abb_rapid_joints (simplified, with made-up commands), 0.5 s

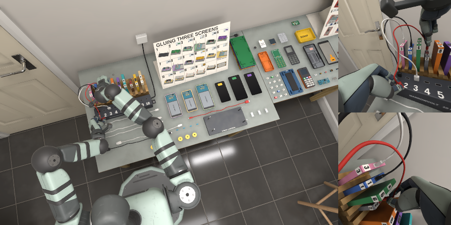R joints 88 -6 119 39 63 51 -83, 680 14 162, 12 -16 -98, 98 17 9, 0, tips 13 33 103, 14 47 104, 5 37 56, -8 35 50. L joints 126 3 40 120 55 36 79, 527 80 109, 43 -44 -79, -71 -71 0, 0, tips 13 -33 104, 14 -47 105, 6 -38 52, -8 -36 47. Torso joints 695. Base. Camera 175 -150 1253, 25 -10 -96, -28 -96 2
T_ROB_R: MoveAbsJ [87.7,-5.7,118.5,38.8,63.0,50.6,-83.3], v10, fine, tool0;
T_ROB_R: g_MoveTo 0.0;
T_ROB_R: Set_thumb [12.9,32.9,103.4];
T_ROB_R: Set_index [14.2,47.2,104.4];
T_ROB_R: Set_middle [5.5,37.0,56.0];
T_ROB_R: Set_ring [-8.3,34.8,50.0];
T_ROB_L: MoveAbsJ [125.6,3.4,39.9,120.3,54.7,35.8,79.1], v10, fine, tool0;
T_ROB_L: g_MoveTo 0.0;
T_ROB_L: Set_thumb [13.2,-33.2,103.8];
T_ROB_L: Set_index [14.2,-47.2,105.2];
T_ROB_L: Set_middle [5.6,-37.8,52.4];
T_ROB_L: Set_ring [-8.2,-35.7,46.8];
Set_torso [695.4];
Set_base [0.0,0.0,0.0];

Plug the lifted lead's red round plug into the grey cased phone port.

T_ROB_R: MoveAbsJ [87.4,-5.6,117.8,39.4,62.8,51.0,-83.1], v10, fine, tool0;
T_ROB_R: Set_thumb [13.4,35.6,102.7];
T_ROB_R: Set_index [14.6,44.1,103.5];
T_ROB_R: Set_middle [5.4,36.9,56.2];
T_ROB_R: Set_ring [-8.3,34.8,49.9];
T_ROB_L: Set_thumb [17.1,-56.3,92.8];
T_ROB_L: Set_index [17.7,-24.4,93.7];
T_ROB_L: Set_ring [-8.2,-35.7,46.7];
Set_base [0.0,-0.1,0.0];
